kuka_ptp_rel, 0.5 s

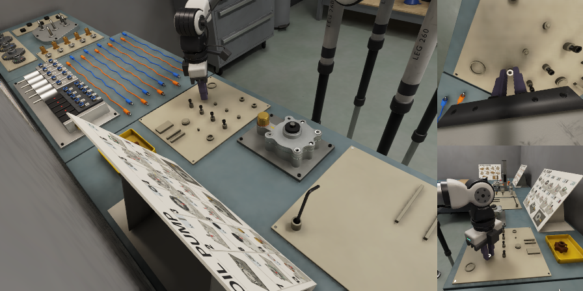R joints 81 91 -95 117 -91 85 -114, 641 -167 19, 0 0 -100, 50 87 0, 14. Torso joints 578. Base. Camera 923 521 527, -28 -65 -71, -85 51 -13

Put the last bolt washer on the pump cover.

PTP_REL {A1 -1.36, A2 1.10, A3 4.92, A4 5.05, A5 3.12, A6 3.61, A7 5.93}
GRIP(12.5)
SET_torso({t1 9.3})
